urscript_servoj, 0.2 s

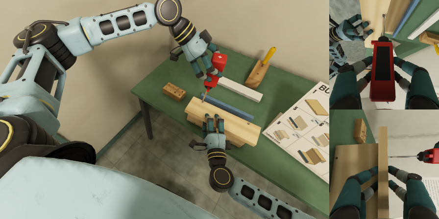R joints 31 37 -88 113 120 58 -77, 453 -2 170, 92 39 -7, 8 -1 100, 11, tips 18 -14 130, 19 13 130, -19 14 130, -19 -12 131. L joints 84 49 -78 100 114 -58 -127, 511 52 351, 12 -73 -68, 99 15 1, 34, tips 18 23 129, 19 -28 131, -19 -28 130, -19 23 130. Torso joints 762. Base. Head 27 56. Camera 114 32 670, 49 25 -83, 45 -89 0
servoj([0.5376, 0.6397, -1.5422, 1.9670, 2.1000, 1.0126, -1.3456]) # right
rq_move(231) # right
set_thumb([0.018, -0.014, 0.130]) # right
set_index([0.019, 0.013, 0.130]) # right
set_middle([-0.019, 0.014, 0.130]) # right
set_ring([-0.019, -0.012, 0.131]) # right
servoj([1.4712, 0.8570, -1.3562, 1.7455, 1.9819, -1.0140, -2.2132]) # left
rq_move(177) # left
set_thumb([0.018, 0.023, 0.129]) # left
set_index([0.019, -0.028, 0.131]) # left
set_middle([-0.019, -0.028, 0.130]) # left
set_ring([-0.019, 0.023, 0.130]) # left
set_torso([0.762])
set_base([0.000, 0.000, 0.0000])
set_head([0.4646, 0.9838])

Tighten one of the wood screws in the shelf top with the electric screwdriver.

servoj([0.5402, 0.6398, -1.5407, 1.9676, 2.1086, 1.0099, -1.3511]) # right
rq_move(255) # right
set_thumb([0.018, 0.016, 0.112]) # right
set_index([0.019, -0.034, 0.085]) # right
set_middle([-0.019, -0.032, 0.089]) # right
set_ring([-0.019, 0.034, 0.086]) # right
servoj([1.4610, 0.8482, -1.3599, 1.7314, 1.9864, -1.0196, -2.2357]) # left
rq_move(211) # left
set_thumb([0.018, -0.013, 0.110]) # left
set_index([0.019, 0.026, 0.094]) # left
set_middle([-0.020, 0.025, 0.094]) # left
set_ring([-0.019, -0.027, 0.093]) # left
set_base([0.000, 0.000, -0.0003])
